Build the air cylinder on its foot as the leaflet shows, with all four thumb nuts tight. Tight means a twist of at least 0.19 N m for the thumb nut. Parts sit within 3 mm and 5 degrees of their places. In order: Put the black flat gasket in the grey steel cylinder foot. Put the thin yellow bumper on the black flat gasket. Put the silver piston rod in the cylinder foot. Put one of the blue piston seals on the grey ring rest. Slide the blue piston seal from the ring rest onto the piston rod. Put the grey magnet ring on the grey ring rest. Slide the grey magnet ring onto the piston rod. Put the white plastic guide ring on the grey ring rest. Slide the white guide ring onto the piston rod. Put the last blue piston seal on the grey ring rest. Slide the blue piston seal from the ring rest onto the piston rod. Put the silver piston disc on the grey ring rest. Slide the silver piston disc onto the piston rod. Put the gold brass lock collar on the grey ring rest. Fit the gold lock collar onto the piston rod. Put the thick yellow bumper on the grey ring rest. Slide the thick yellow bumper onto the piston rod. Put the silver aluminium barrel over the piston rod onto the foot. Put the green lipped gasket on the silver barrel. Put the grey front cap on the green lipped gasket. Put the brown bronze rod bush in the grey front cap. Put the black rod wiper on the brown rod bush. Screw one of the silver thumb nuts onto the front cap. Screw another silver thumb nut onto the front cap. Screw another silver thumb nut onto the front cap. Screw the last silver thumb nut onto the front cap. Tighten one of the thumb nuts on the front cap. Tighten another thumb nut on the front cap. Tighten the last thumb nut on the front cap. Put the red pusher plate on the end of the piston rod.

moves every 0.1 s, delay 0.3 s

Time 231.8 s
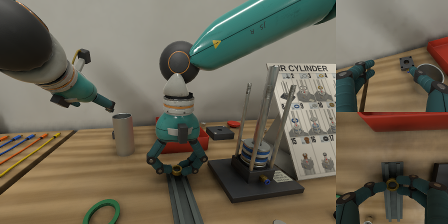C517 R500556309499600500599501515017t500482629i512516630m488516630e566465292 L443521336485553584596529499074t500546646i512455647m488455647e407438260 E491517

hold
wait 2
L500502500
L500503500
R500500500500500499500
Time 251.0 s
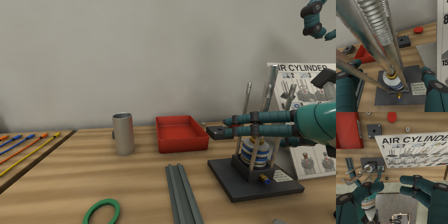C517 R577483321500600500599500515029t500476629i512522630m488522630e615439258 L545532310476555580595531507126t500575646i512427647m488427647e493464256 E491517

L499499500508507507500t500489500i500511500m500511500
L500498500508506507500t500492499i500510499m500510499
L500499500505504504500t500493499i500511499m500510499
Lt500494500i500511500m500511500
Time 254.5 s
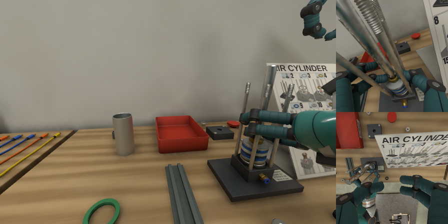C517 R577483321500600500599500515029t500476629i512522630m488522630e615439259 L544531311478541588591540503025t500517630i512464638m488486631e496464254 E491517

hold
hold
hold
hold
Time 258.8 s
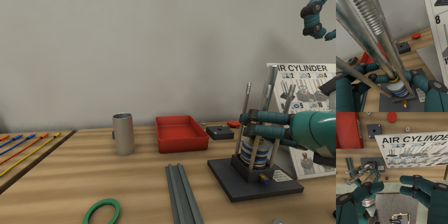C517 R577484321500600500599500515029t500476629i512522630m488522630e615439259 L544531311479541588591540503024t500519629i512468636m488487630e495464254 E491517

hold
L499504504499500500500m500502499
L499505504
hold
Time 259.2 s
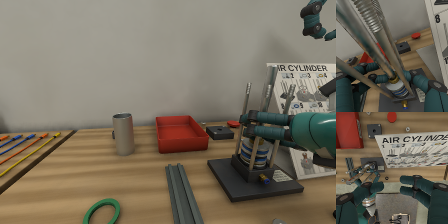C517 R577484321500600500599500515029t500476629i512522630m488522630e615439259 L544532311479541589591540503024t500518629i512468636m488486630e495465254 E491517

L499506503
hold
L498507503
Lm500503500
L498508503
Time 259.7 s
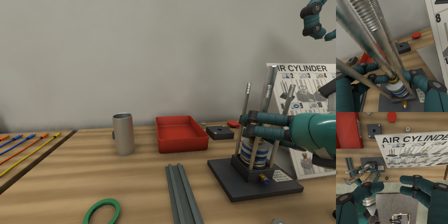C517 R577484321500600500599500515029t500476629i512522630m488522630e615439259 L544532312478541589591541504024t500518628i512468635m488486629e496465254 E491517

hold
hold
L500501502500500500500
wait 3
L500500500500500500500
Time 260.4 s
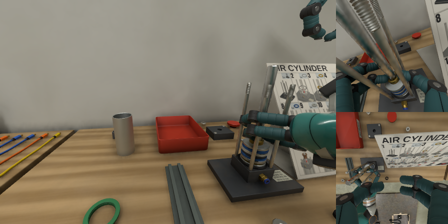C517 R577484321500600500599500515029t500476629i512522630m488522630e615439259 L544532311478541589591541504024t500518628i512468636m488486630e496465254 E491517

hold
hold
R500500500
R500499500 L500500500
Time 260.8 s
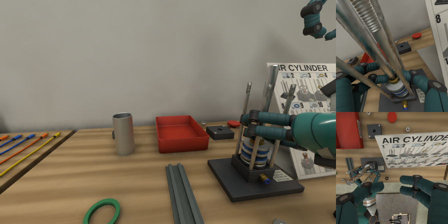C517 R577483321500600500599500515029t500476629i512522630m488522630e615439258 L544532311477541589591541504023t500518628i512468636m488487630e496465253 E491517

R500499500
hold
hold
hold
L500505502t500503504i500497502m500497503
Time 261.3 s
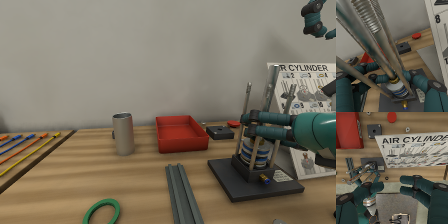C517 R577483321500600500599500515029t500476629i512522630m488522630e615439258 L544531311478541589591541504023t500518628i512467636m488487630e496465253 E491517

L499509503498501499500t500514513i500496505m500484512
L499510503t500525516i500489509m500472515
L498510504t500528515i500491509
Lt500523508i500490507m500483505
Lt500510502i500487506
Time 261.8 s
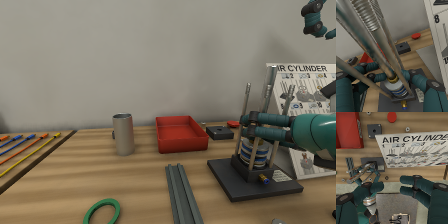C517 R577483321500600500599500515029t500476629i512522630m488522630e615439259 L544533311479541589592540503038t500525638i512467640m488472642e496466254 E491517

Lt500502499i500482505
Lt500500499i500478504m500498500
Li500475503
Li500472502
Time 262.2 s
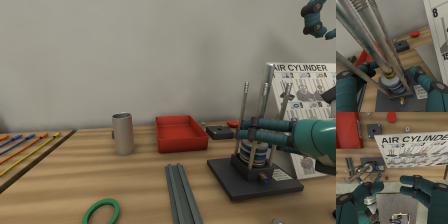C517 R577483321500600500599500515029t500476629i512522630m488522630e615439259 L545534311479542588591541503067t500546646i512468645m488456647e496466254 E491517

Li500470502
Li500468501
Li500466500
Li500464499
L494499505i500463498
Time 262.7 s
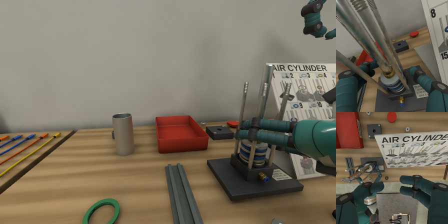C517 R577483321500600500599500515029t500476629i512522630m488522630e615439259 L545534310480542589591541502068t500546645i512467646m488455647e496466254 E491517

L495498500i500461497
L495495497i500460496
L496492494i500462495
L501493487i500505500
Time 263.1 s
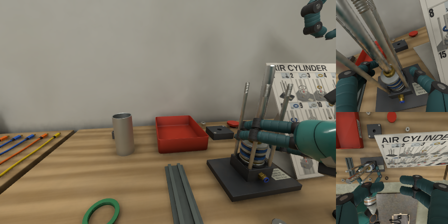C517 R577483321500600500599500515029t500476629i512522630m488522630e615439259 L545534309480542588591540501070t500546645i512463647m488455647e496466253 E491517

L505492484i500522502
L507493481i500524502
L506493479i500514501
L501493479499499500500
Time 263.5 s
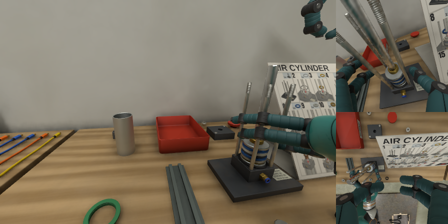C517 R577483321500600500599500515029t500476629i512522630m488522630e615439258 L545531305479542588592540503081t500546645i512441646m488455647e497462253 E491517

L496493479498499500500
L486496482496498499500
L475500487494497498500
L467503492492496498500
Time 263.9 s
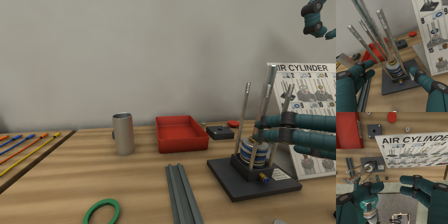C517 R577483321500600500599500515029t500476629i512522630m488522630e615439258 L546527295478544587592540503074t500546646i512454647m488455647e498459251 E491517

L463504494491495498500
L462504494491494497500
L462503493490494497500
L460504493489493497500
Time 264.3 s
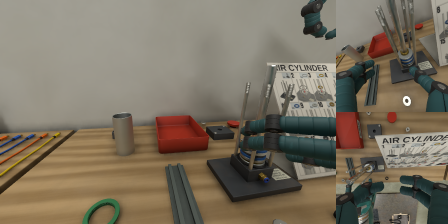C517 R577483321500600500599500515029t500476629i512522630m488522630e615439258 L533528291476553581593537503074t500546646i512455647m488455647e488453258 E491517

L457507492488493496500
L454509492487492494500
L453509492486492494500
L451509492485492494500
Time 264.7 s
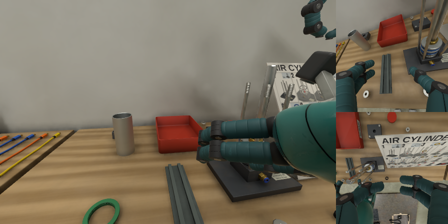C517 R577483321500600500599500515029t500476629i512522630m488522630e615439258 L515531287472567569594533506074t500546646i512455647m488455647e472450266 E491517

L448508492485491493500
L446508491485491492500
L445509491485491491500
L444510492485491491500
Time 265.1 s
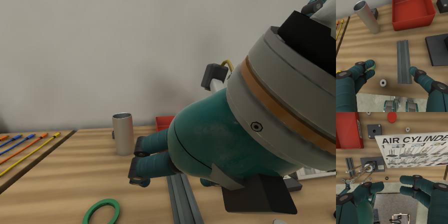C517 R577483321500600500599500515029t500476629i512522630m488522630e615439258 L493535283473583550596525512074t500546646i512455647m488455647e447449273 E491517

L444511494486491491500
L444511494487491491500
L444511493488492491500e430504465
L448511493489493491500e440503462
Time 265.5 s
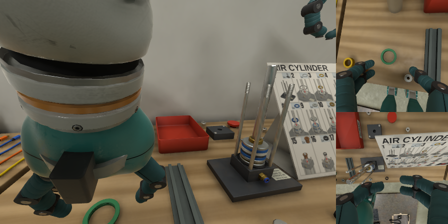C517 R577483321500600500599500515029t500476629i512522630m488522630e615439258 L469539279480594527597514520074t500546646i512455647m488455647e414452269 E491517

L454512493490493492500
L459513493492494493500
L462512494494495494500
L467513495495496495500
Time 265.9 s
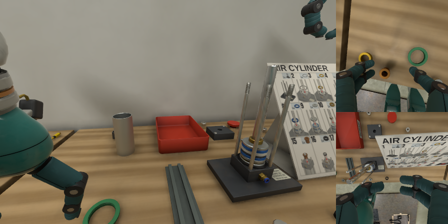C517 R577483321500600500599500515029t500476629i512522630m488522630e615439259 L447544275492599509595505529074t500546646i512455647m488455647e387454253 E491517

L473513497496497496500
L482514499
L491516499
L497512499
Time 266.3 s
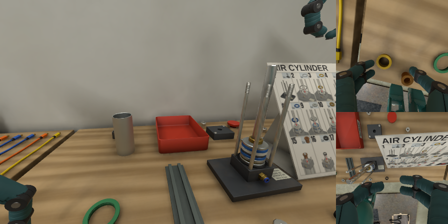C517 R577483321500600500599500515029t500476629i512522630m488522630e615439258 L433550273500600501594500535074t500546645i512455647m488455647e375458241 E491517

L499504500500500500500
hold
hold
hold
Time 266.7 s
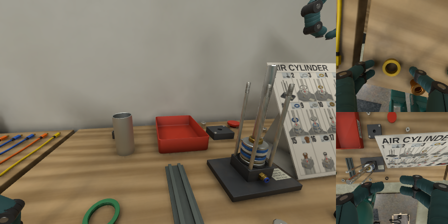C517 R577483321500600500599500515029t500476629i512522630m488522630e615439258 L431555273500600500594500535074t500546645i512455647m488455647e374460240 E491517

hold
L501500500
L501499500
hold
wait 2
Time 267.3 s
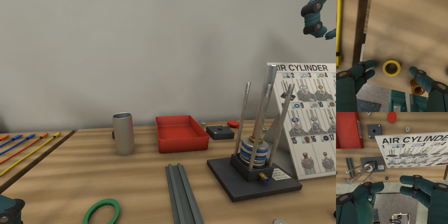C517 R577483321500600500599500515029t500476629i512522630m488522630e615439258 L431554273500600500594500535074t500546645i512455647m488455647e374460240 E491517

L500504500t500498498i500506493m500507492e502499503
L500509501499500500500t500493492i500512486m500512485
L500510501t500492490i500512485m500512486
L500509500t500489486i500504493m500503493
L500508499t500492491i500501498m500500499
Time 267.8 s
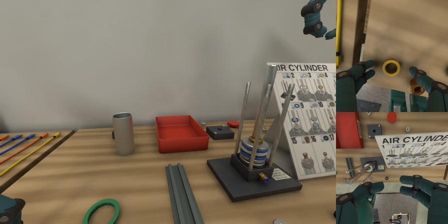C517 R577483321500600500599500515029t500476629i512522630m488522630e615439259 L431555273500600500594500535068t500545644i512459643m488460642e375460241 E491517

L500507499t500494500i500502500m500502499
L501504500t500494505i500508498m500508497
L500503500t500488501i500513495m500513494
Lt500487496i500513494m500512495
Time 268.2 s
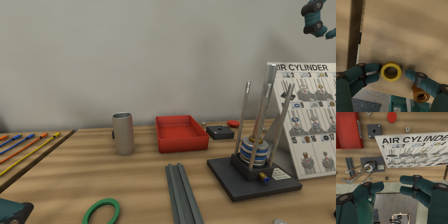C517 R577483321500600500599500515029t500476629i512522630m488522630e615439258 L431559273500600499594500535048t500532630i512467632m488467632e375462242 E491517

Lt500505497i500495500m500495501
Lt500502497i500498502m500497503
Lt500498498i500500501m500499502
Lt500496499i500504500m500503500
